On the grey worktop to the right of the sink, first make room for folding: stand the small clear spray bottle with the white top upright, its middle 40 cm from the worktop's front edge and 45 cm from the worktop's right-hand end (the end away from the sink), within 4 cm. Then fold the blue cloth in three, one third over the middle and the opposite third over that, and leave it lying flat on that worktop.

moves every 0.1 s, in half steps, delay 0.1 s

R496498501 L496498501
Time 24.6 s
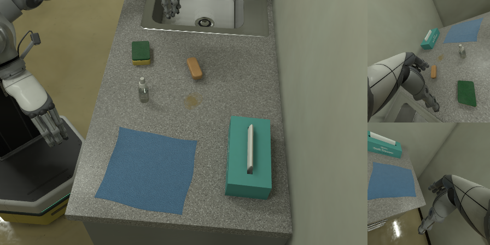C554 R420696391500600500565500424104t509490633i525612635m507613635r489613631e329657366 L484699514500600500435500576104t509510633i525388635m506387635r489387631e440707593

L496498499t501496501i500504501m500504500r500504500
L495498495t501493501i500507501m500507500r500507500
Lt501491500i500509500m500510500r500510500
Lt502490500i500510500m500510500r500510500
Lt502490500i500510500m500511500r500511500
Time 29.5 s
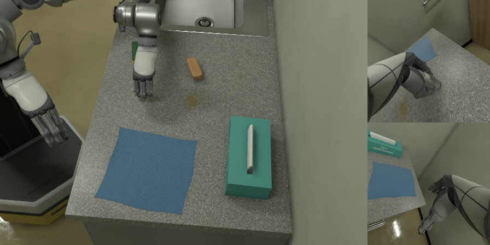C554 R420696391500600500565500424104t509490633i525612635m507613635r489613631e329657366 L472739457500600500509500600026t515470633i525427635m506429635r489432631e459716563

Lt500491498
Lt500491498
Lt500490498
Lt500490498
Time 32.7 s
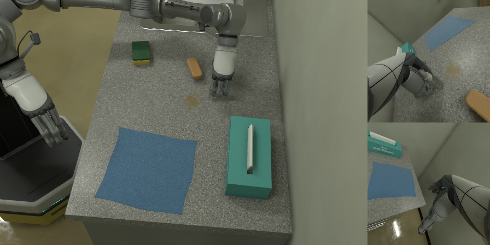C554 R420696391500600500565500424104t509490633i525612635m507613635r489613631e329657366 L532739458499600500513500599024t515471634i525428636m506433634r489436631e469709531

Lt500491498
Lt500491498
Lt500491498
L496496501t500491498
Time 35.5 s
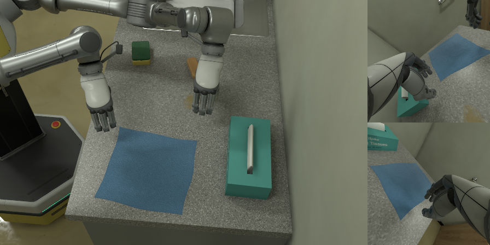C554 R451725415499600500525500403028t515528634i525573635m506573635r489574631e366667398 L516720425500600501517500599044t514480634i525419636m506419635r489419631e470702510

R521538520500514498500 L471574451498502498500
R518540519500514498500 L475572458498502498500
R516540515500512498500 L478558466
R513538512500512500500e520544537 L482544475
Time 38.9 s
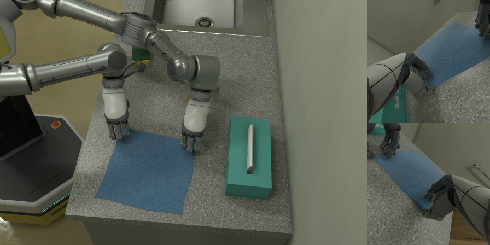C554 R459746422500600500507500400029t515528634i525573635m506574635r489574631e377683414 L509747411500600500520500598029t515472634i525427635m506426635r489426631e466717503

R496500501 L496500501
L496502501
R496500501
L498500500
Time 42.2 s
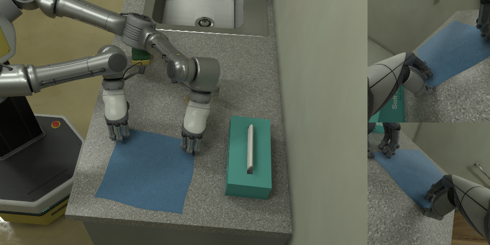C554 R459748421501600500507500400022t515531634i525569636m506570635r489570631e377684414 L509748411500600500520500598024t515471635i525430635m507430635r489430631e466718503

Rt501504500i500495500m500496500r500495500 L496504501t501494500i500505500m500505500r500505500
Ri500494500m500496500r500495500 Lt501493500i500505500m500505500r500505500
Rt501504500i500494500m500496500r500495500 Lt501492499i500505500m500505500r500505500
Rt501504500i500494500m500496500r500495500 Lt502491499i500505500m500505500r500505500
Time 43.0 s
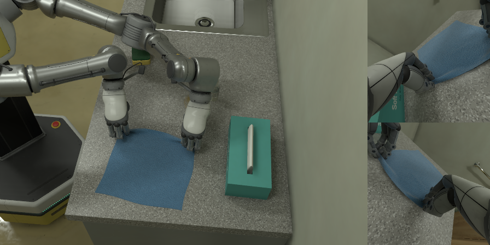C554 R459748421501600500507500400000t517540634i525554635m506559635r489557632e377684414 L509748411500600500520500598000t517459635i525444636m507443635r489443632e466718503

Rt501505500m500496500r500494500 Lt501495500i500505499m500505500r500505500
Rt501505500m500496500 Lt501492498i498506498m500503499
Rt501506500m500495500 L498506502t502480492i496512495m499506496
Rt500501499m500495500 Lt504469486i495518492m499510495
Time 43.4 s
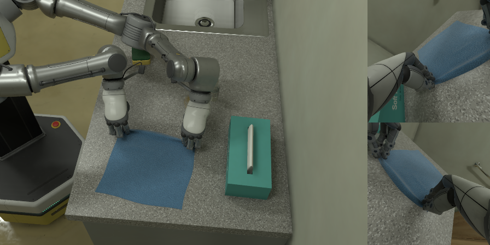C554 R458748422501600500507500400000t517542635i526554636m506556636r489551632e377684414 L509748411500600500520500598000t517459635i525445636m507445636r489448632e466718503

Rt501510497i498493498m500497499 Lt504467485i495520491m499510495
Rt503523492i496488495m499494497 Lt504467485
Rt504534485i495484492m499492495 Lt504467485
Rt504535484i495483492m499491495 Lt504467485
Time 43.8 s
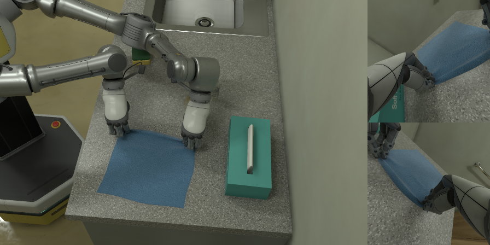C554 R459748422500600500507500400000t517542635i525552635m506555636r489551632e377684414 L509748411500600500520500598000t517458635i525446636m506446635r489448632e466718503

R496498501t504534485 L498498502t504468485
R497486503t504533485 L497488503t504468485
R495474507t504532485 L495476507t504468485
R494468511t504532485 L494466511t504468485
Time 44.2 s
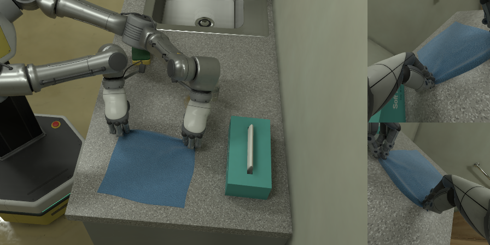C554 R459746422500600500507500400000t517544635i524554636m506555635r489551632e377683414 L509747411500600500520500598000t517457635i526446636m506447635r489448632e466717503

R493472514t504532485 L495468513t504468485
R494480511t504532485e506504511 L494478511t504468485
R495490507t504532485 L495490507t504468485
Rt504532485 Lt504468485
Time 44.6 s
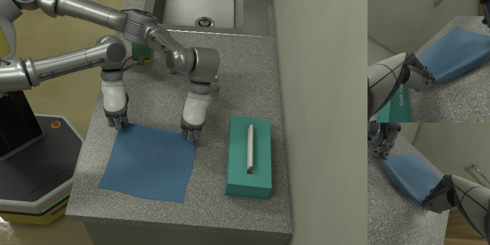C554 R458741425500600500507500400000t517544635i524554636m505555635r489551632e377680415 L509742414500600500520500598000t517457635i526446636m506447635r489448632e467715505

Rt504532485 Lt504468485
Rt504532485 Lt504468485
Rt504532485 Lt504468485
Rt504532485 Lt504468485
Rt504532485 Lt504468485
R494496501t504532485 Lt504468485
Rt504532485 Lt504468485
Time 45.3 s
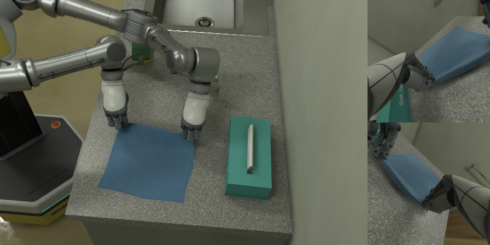C554 R458741425500600500507500400000t517544635i524554636m505554635r489551632e377681415 L509742414500600500520500598000t517457635i526446636m506447635r489448632e467715506

Rt504532485 Lt504468485
Rt504532485 Lt504468485
Rt504532485 Lt504468485
Rt504532485 Lt504468485
Rt504532485 Lt504468485
Rt504532485 Lt504468485
Rt504532485 Lt504468485
Rt504532485 Lt504468485
Rt504532485 Lt504468485
Rt504532485 Lt504468485
Rt504532485 Lt504468485
Rt504532485 Lt504468485
Rt504532485 Lt504468485
Rt504532485 Lt504468485
Rt504532485 Lt504468485
Rt504532485 Lt504468485
Rt504532485 Lt504468485
Rt504532485 Lt504468485
Rt504532485 Lt504468485
Rt504532485 Lt504468485
Rt504532485 Lt504468485
Rt504532485 Lt504468485
Rt504532485 Lt504468485
Rt504532485 Lt504468485
Rt504532485 Lt504468485
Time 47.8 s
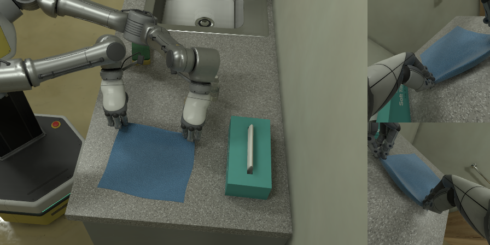C554 R458741425500600500507500400000t517544635i524554636m505554635r489551632e377681414 L509742414500600500520500598000t517457635i526446636m506447635r489448632e467715506

Rt504532485 Lt504468485
Rt504532485 Lt504468485
Rt504532485 Lt504468485
Rt504532485 Lt504468485
Rt504532485 Lt504468485
Rt504532485 Lt504468485
Rt504532485 Lt504468485
Rt504532485 Lt504468485
Rt504532485 Lt504468485
Rt504532485 Lt504468485
Rt504532485 Lt504468485
Rt504532485 Lt504468485
Rt504532485 Lt504468485
Rt504532485 Lt504468485
Rt504532485 Lt504468485
Rt504532485 Lt504468485
Rt504532485 Lt504468485
Rt504532485 Lt504468485
Rt504532485 Lt504468485
Rt504532485 Lt504468485
Rt504532485 Lt504468485
Rt504532485 Lt504468485
Rt504532485 Lt504468485
Rt504532485 Lt504468485
Rt504532485 Lt504468485
Rt504532485 Lt504468485
Rt504532485 Lt504468485
Rt504532485 Lt504468485
Rt504532485 Lt504468485
Rt504532485 Lt504468485
Rt504532485 Lt504468485
R495498503502502500500t504532485 L495496505t504468485
R492498518508502498500t504532485e501498504 L494496520t504468485
R491496535514500497500t504532485e501490504 L492498537t504468485
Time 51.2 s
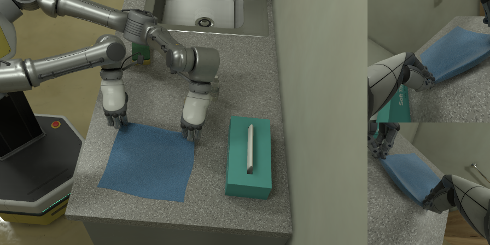C554 R458741425500600502506502400000t517544635i524554636m505554635r489551632e377681414 L509742415500600500520500598000t517457635i526446636m506447635r489448632e467716506

R489496543518500498500t504532485e501490504 L490496549t504468485
R487496546520500498500t504532485e498492498 L489496552t504468485
R490498537518500496500t504532485e498488498 L490498541t504468485
R493498526514500497500t504532485e498492500 L494498528t504468485
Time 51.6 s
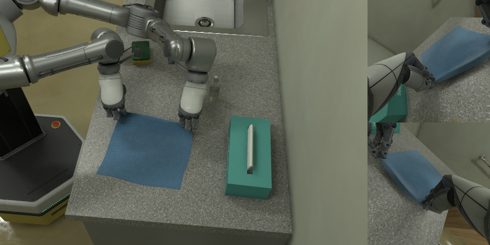C554 R456741435503599514507514401000t517544635i524554636m505554635r489551632e376678414 L507742425501600500519500598000t517457635i526446636m506447635r489448632e468718516

R495498513t504532485e501500504 L495498513t504468485
Rt504532485e501504504 Lt504468485
Rt504532485 Lt504468485
Rt504532485 Lt504468485
Rt504532485 Lt504468485
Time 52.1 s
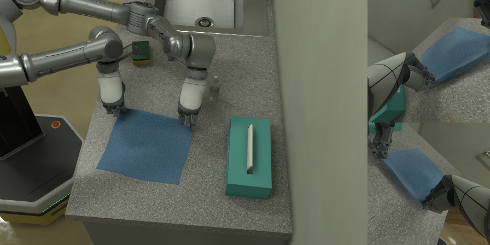C554 R456741438503598519507518402000t517544635i524554636m505554635r489551632e376676413 L507742428500600500520500598000t517457635i526446636m506447635r489448632e468718520

Rt504532485 Lt504468485
Rt504532485 Lt504468485
Rt504532485 Lt504468485
Rt504532485 Lt504468485
Rt504532485 Lt504468485
Rt504532485 Lt504468485
Rt504532485 Lt504468485
Rt504532485 Lt504468485
Rt504532485 Lt504468485
Rt504532485 Lt504468485
Rt504532485 Lt504468485
Rt504532485 Lt504468485
Rt504532485 Lt504468485
Rt504532485 Lt504468485
Rt504532485 Lt504468485
Rt504532485 Lt504468485
Rt504532485 Lt504468485
Rt504532485 Lt504468485
Rt504532485 Lt504468485
Rt504532485 Lt504468485
Rt504532485 Lt504468485
Rt504532485 Lt504468485
Rt504532485 Lt504468485
Rt504532485 Lt504468485
Rt504532485 Lt504468485
Rt504532485 Lt504468485
Rt504532485 Lt504468485
Rt504532485 Lt504468485
Rt504532485 Lt504468485
Rt504532485 Lt504468485
Rt504532485 Lt504468485
Rt504532485 Lt504468485
Rt504532485 Lt504468485
Rt504532485 Lt504468485
Rt504532485 Lt504468485
Rt504532485 Lt504468485
Rt504532485 Lt504468485
Rt504532485 Lt504468485
Rt504532485 Lt504468485
Rt504532485 Lt504468485
Rt504532485 Lt504468485
Rt504532485 Lt504468485
Rt504532485 Lt504468485
Rt504532485 Lt504468485
Rt504532485 Lt504468485
Rt504532485 Lt504468485
Rt504532485 Lt504468485
Rt504532485 Lt504468485
Rt504532485 Lt504468485
Rt504532485 Lt504468485
Rt504532485 Lt504468485
Rt504532485 Lt504468485
Rt504532485 Lt504468485
Rt504532485 Lt504468485
Rt504532485 Lt504468485
Rt504532485 Lt504468485
Rt504532485 Lt504468485
Rt504532485 Lt504468485
Rt504532485 Lt504468485
Rt504532485 Lt504468485
Rt504532485 Lt504468485
Rt504532485 Lt504468485
Rt504532485 Lt504468485
Rt504532485 Lt504468485
Rt504532485 Lt504468485
Rt504532485 Lt504468485
Rt504532485 Lt504468485
Rt504532485 Lt504468485
Rt504532485 Lt504468485
R494490491498502500500t504532485e501492506 L494488491t504468485
R491480475492506502500t504532485e497476507 L490476473t504468485
R488480464488508503500t504532485e500478508 L488478462t504468485
R487490460486510503500t504532485e500488508 L485490460t504468485
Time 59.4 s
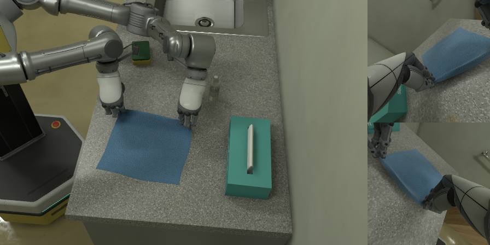C554 R455739436503599516505516401000t517544635i524554636m505554635r489551632e375673413 L506740425500600500519500598000t517457635i526446636m506447635r489448632e468717517

R487504460484510503500t504531485e504506507 L488504462t504468485
R488514464482510504500t504531485e508526507 L488514462t504468485
R490516473486510503500t504531485e510532508 L489514470t504468485
R493510485490506502500t504532485e506522509 L492506483t504468485
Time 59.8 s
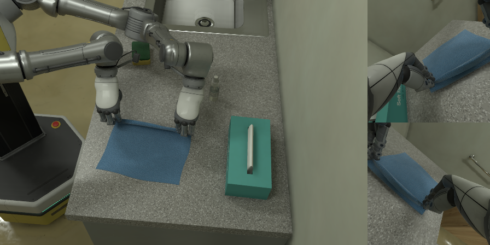C554 R453740426501600505497505400000t517544635i524554636m505554635r489551632e375673413 L504740416500600500520500598000t517457635i526446636m506447635r489448632e467717510

Rt504532485e506514509 L495502495t504468485
R496498501498502500500t504531485 Lt504468485
R496498501t504531485 Lt504468485
Rt504531485 Lt504468485
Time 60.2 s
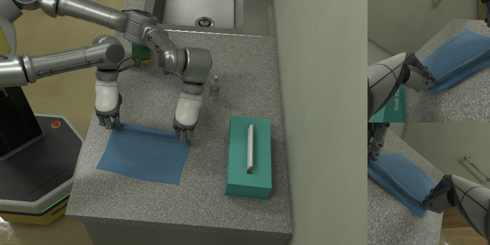C554 R452741424500600500494500400000t517544635i524554636m505554635r489551632e376676414 L503742414500600500520500598000t517457635i526446636m506447635r489448632e467718508

Rt504531485 Lt504468485
Rt504531485 Lt504468485
Rt503525489i497488495m501496497r500504500 Lt503474488i496514494m500504497r500496500
Rt499504496i500504500m501511500r499518502 Lt500495496i499496499m501489500r499485502
Rt497481499i501521501m501521501r500526501 Lt497519500i500479501m501479501r500474501
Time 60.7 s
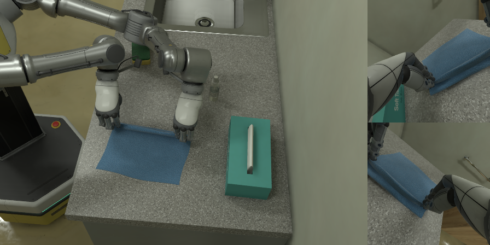C554 R452742424500600500494500400000t518545635i524555636m506555635r489553632e376676414 L503742414500600500520500598000t517457635i526445636m506446635r489446632e467718508

Rt496473500i501527499m500523500r500526499 Lt496526500i501473499m500476501r500473500
Rt495473501i500524499 Lt496525501i499476500m500485500r500484499
Rt498487500i500512499m500510500r500508499 Lt498511500i499489499m500489500r500492499
Ri500503500 Lm500494500
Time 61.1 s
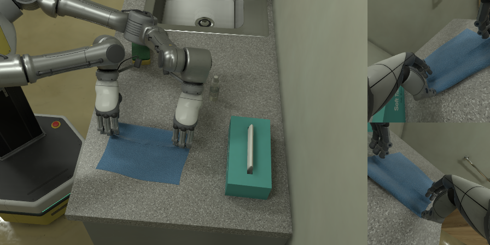C554 R452742424500600500494500400045t513519634i525583635m506579635r489582631e376676414 L503742414500600500520500598046t513481634i525417636m506421635r489418632e467718508

Rm500503500
hold
Rt500501500
R496504499 L498504498
R495516495e504502507 L497514495
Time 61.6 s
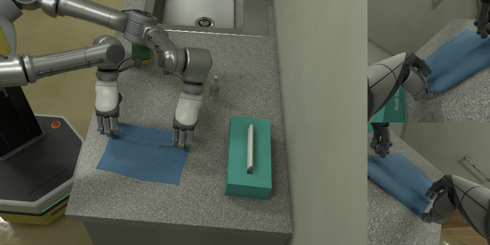C554 R452742424500600500494500400049t513518634i525584636m507583635r489584631e376676414 L503742414500600500520500598050t513483635i525416635m506416636r489416632e467718508

R495522487e500504502 L493520487
R493516479e498508492 L491518479
R489510468 L489510468
R487504458 L489502459
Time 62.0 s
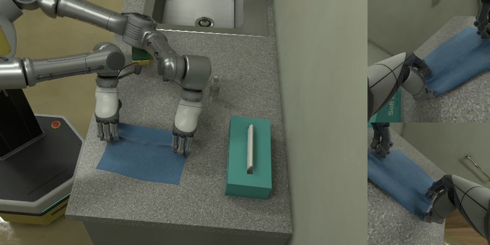C554 R452746421500600500494500400049t513518634i525584636m507583635r489584631e375676413 L503746410500600500520500598050t513483635i525416635m506416636r489416632e466719506

R486500454 L486500454
R486500454 L486498452
R488498454 L488498454
R488498454 L488496455
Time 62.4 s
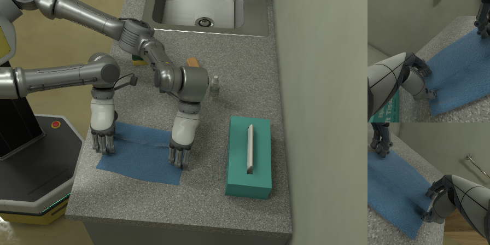C554 R450747409500600500494500400049t513518634i525584636m507583635r489584631e372675404 L501747398500600500520500598050t513483635i525416635m506416636r489416632e463718494

R488490455500504500500 L487488458
R487478460500508500500 L487478460
R487476460500512500500 L489474459
R488482455498514500500 L486482456
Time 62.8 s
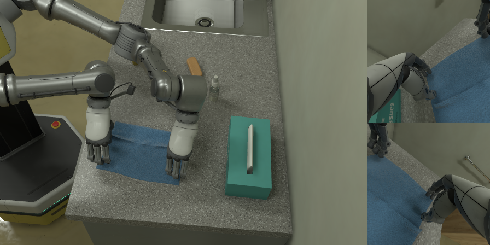C554 R448743399500600501488501401049t513518634i525584636m507583635r489584631e369674400 L499744389500600500520500598050t513483635i525416635m506416636r489416632e461713485

R489492459498512500500 L487490460
R491496469500508500500 L490496472
R492498483500504500500 L492496483500498498500
hold
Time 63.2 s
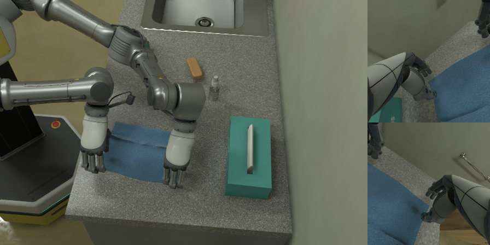C554 R447743392500600500482500402049t513518634i525584636m507583635r489584631e368674398 L497743382500600500519500598050t513483635i525416635m506416636r489416632e459711478

hold
hold
Ri500499500 Lt500497500m500501500r500501500
R497498503500502498500t501504500i500496500m500496500r500496500 L497498503500502500500t501494500i500504500m500504500r500504500
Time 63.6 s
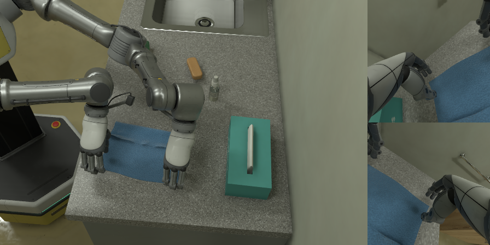C554 R446743392500600500482500402049t513518634i525583636m507583635r489584631e368674398 L497743382500600500519500598049t513482635i525416635m506416636r489416632e458711478

R498498509t501505500i500495500m500495500r500495500 L497498507t501493500i500507500m500505500r500506500
R499502513500502500500i500494500m500495500r500495500 L496502509500502500500t501494500i500505500m500505500r500506500
R499508513500502500500t501504500i500494500m500495500r500495500 L496508511t501495500i500505500m500505500r500506500
R498512509500502500500i500495500m500495500r500495500 L498510509t500499500i500501500m500501500
